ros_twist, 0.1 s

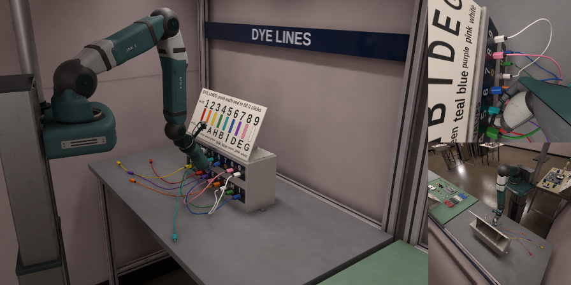R 522 210 151, 61 70 -37, 11 -54 -84, 9, tips 15 29 124, 15 62 125, 6 44 72. Base. Camera 27 -1151 737, 34 88 -34, 93 -36 -1

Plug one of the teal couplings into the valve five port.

twist: {linear: {x: -0.084, y: -0.054, z: 0.018}, angular: {x: 0.00, y: 0.00, z: 0.00}}
gripper: {position: 0.012}
thumb: {thumb_x: 0.000, thumb_y: 0.000, thumb_z: 0.000}
index: {index_x: 0.000, index_y: 0.000, index_z: 0.000}
middle: {middle_x: 0.000, middle_y: 0.003, middle_z: 0.014}
cmd_vel: {linear: {x: 0.000, y: 0.000}, angular: {z: 0.00}}
